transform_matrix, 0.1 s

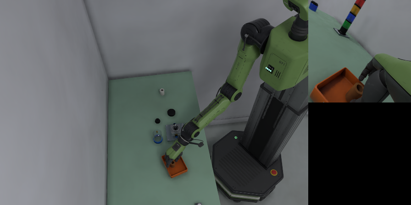R 592 -124 41, 26 1 -97, 96 5 26, 30, tips 15 15 125, 15 78 126, 7 43 74, -10 40 66. Camera 966 388 1478, -30 -50 -81, -80 60 -7
matrix: -0.048 0.964 0.260 0.592 0.999 0.046 0.012 -0.124 -0.001 0.260 -0.965 0.041; gripper: 0.030; thumb: 0.015 0.015 0.125; index: 0.015 0.078 0.126; middle: 0.007 0.043 0.074; ring: -0.010 0.040 0.066

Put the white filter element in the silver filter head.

matrix: -0.049 0.964 0.261 0.592 0.999 0.047 0.013 -0.124 0.000 0.261 -0.965 0.069; ring: -0.010 0.040 0.065
